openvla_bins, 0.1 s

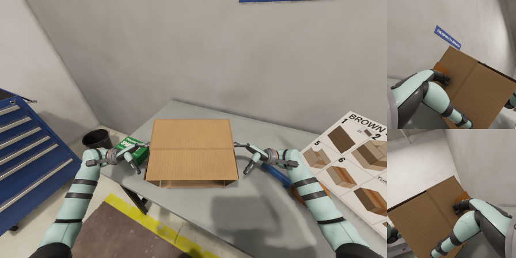R 164 115 482, -87 47 -17, -50 -81 31, 81, tips 13 -11 103, 19 95 101, 3 89 104. L -174 114 482, 86 47 -18, -51 80 -31, 81, tips 13 11 103, 18 -96 101, 4 -88 105. Base. Head 0 33. Camera 566, 0 -76 -65

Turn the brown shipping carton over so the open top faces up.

128 127 126 101 130 132 255 128 128 128 127 126 130 129 128 129 129 126 125 101 124 123 255 128 128 128 127 131 129 128 128 128 128 128 128 128 128
